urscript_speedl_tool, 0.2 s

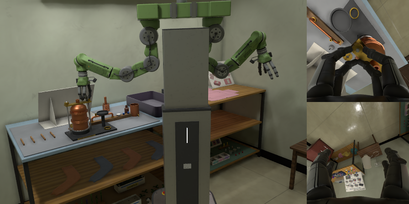R 738 320 1758, 34 94 3, -9 0 100, 126, tips 18 -74 147, 18 74 147, -18 74 147, -18 -74 147. L -470 436 1753, 0 100 0, -18 0 -98, 20, tips 18 17 146, 18 -19 146, -18 -6 146, -18 5 146. Base. Camera 1454, -1 26 96, 100 4 0

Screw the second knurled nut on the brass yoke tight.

speedl(in_tool([0.000, 0.000, 0.000, 0.00, 0.00, 0.00]), a=5) # right
rq_move(0) # right
set_thumb([0.000, 0.000, 0.000]) # right
set_index([0.000, 0.000, 0.000]) # right
set_middle([0.000, 0.000, 0.000]) # right
set_ring([0.000, 0.000, 0.000]) # right
speedl(in_tool([0.000, -0.007, 0.000, 0.00, 0.00, 0.31]), a=5) # left
rq_move(246) # left
set_thumb([0.000, -0.030, -0.019]) # left
set_index([0.000, 0.039, -0.027]) # left
set_middle([0.000, 0.031, -0.025]) # left
set_ring([0.000, -0.031, -0.027]) # left
set_base([0.000, 0.000, 0.00])
